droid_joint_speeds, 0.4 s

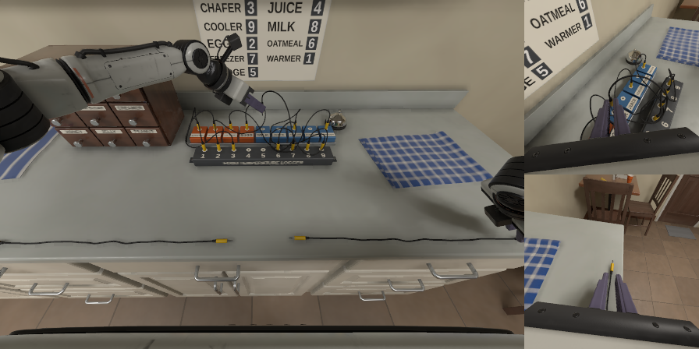R joints 97 90 -113 125 45 -104 -54, 316 -579 49, 0 -70 -71, -100 1 0, 17. L joints 95 20 -99 62 106 -41 -12, 704 8 128, 46 -54 -70, -76 -65 0, 9. Torso joints 400. Base. Head 0 50. Camera 147 0 451, 64 0 -77, 0 -100 0

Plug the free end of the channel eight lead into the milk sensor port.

[0.00, 0.00, 0.00, 0.00, 0.00, 0.00, 0.00, 0.87, -0.15, -0.03, -0.06, -0.07, 0.01, 0.15, -0.10, 1.00, -0.002, 0.000, 0.000, 0.000, 0.00, 0.00]
